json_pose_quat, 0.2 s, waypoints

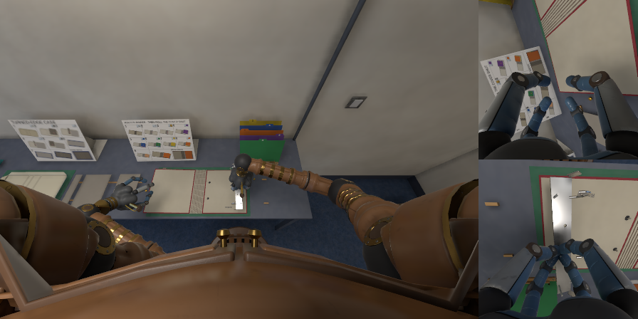R 446 -5 92, -1 4 -100, 69 72 3, 0, tips 0 -5 176, 13 1 174, 0 13 175, -13 1 174. L 406 508 165, 65 -30 -70, -75 -44 -50, 50, tips 0 35 179, 35 0 179, 0 -35 179, -35 0 179. Base. Head 0 60. Camera 101 1 1010, 49 0 -87, 0 -100 0
{"right": {"position": [0.446, -0.005, 0.092], "rotation": [0.011, -0.374, -0.927, -0.019], "gripper": 0.000, "thumb": [0.000, -0.005, 0.176], "index": [0.013, 0.001, 0.174], "middle": [0.000, 0.013, 0.175], "ring": [-0.013, 0.001, 0.174]}, "left": {"position": [0.406, 0.508, 0.165], "rotation": [0.068, -0.758, 0.526, -0.380], "gripper": 0.050, "thumb": [0.000, 0.035, 0.179], "index": [0.035, 0.000, 0.179], "middle": [0.000, -0.035, 0.179], "ring": [-0.035, 0.000, 0.179]}, "base": [0.000, 0.000, 0.000], "head": [-0.001, 1.051]}

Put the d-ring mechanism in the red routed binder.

{"right": {"position": [0.444, 0.047, 0.093], "rotation": [0.008, -0.375, -0.927, -0.024], "thumb": [0.000, 0.006, 0.168], "index": [-0.001, 0.000, 0.165], "middle": [0.000, -0.003, 0.165], "ring": [0.002, 0.000, 0.165]}, "left": {"rotation": [0.068, -0.757, 0.526, -0.381]}}
